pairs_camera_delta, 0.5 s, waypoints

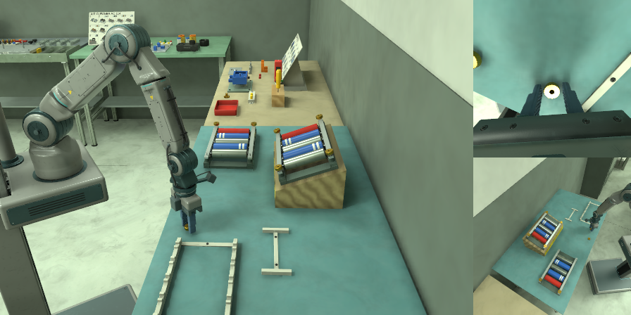R -148 210 1287, 3 89 46, 57 36 -74, 33. Base. Camera 1637, -3 -89 -46

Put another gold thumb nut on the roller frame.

position x=-1 y=-24 z=-5 rotation rx=-0.1 ry=-3.8 rz=-1.9 grip=-33 | base forward=+0 left=+0 turn_left=+0.0
